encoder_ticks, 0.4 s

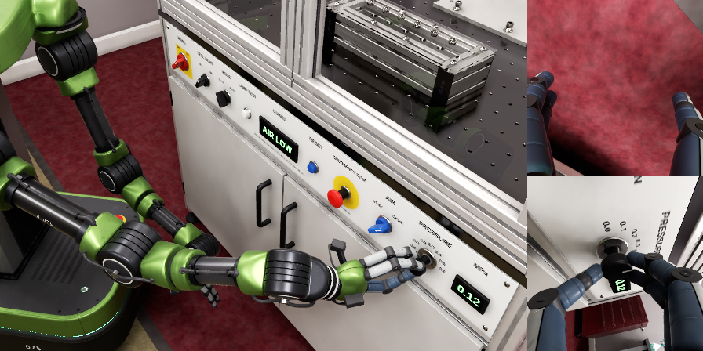R joints 15 66 49 35 -70 -31, 955 -319 737, 94 33 10, -5 -14 99, 25, tips 0 -21 144, 12 21 146, -12 21 147. L joints -30 13 65 13 -109 20, 420 -2 102, 11 -5 -99, -98 18 -11, 126, tips 0 75 145, 12 -74 147, -12 -74 147. Torso joints 58. Camera 785 -950 1492, -11 74 -67, 99 15 0
2223,2795,2606,2441,1254,1699,25,0,-21,144,12,21,146,-12,21,147,1704,2191,2790,2193,811,2270,126,0,75,145,12,-74,147,-12,-74,147,58

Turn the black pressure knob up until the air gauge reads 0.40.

2212,2874,2527,2461,1129,1986,9,0,-5,139,12,8,142,-12,6,142,1705,2192,2788,2193,812,2270,126,0,75,145,12,-74,147,-12,-74,147,58
